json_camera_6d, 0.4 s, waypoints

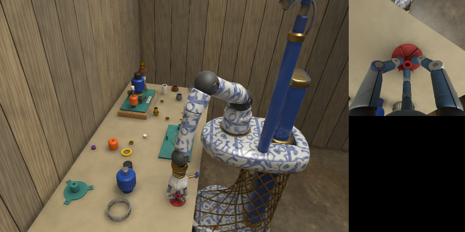R 15 377 1229, -3 82 57, -20 55 -81, 20, tips 0 -16 147, 16 10 147, -16 9 147. Base. Camera 1042, 3 -82 -57
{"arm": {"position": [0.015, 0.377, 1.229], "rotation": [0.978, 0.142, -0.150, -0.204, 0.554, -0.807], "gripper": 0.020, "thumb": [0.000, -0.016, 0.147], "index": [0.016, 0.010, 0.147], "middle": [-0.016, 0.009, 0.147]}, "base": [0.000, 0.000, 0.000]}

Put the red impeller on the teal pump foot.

{"arm": {"position": [0.015, 0.378, 1.229], "rotation": [0.978, 0.142, -0.150, -0.204, 0.554, -0.807], "gripper": 0.002, "thumb": [0.000, -0.005, 0.142], "index": [0.004, 0.002, 0.141], "middle": [-0.004, 0.002, 0.141]}, "base": [0.000, 0.000, 0.000]}
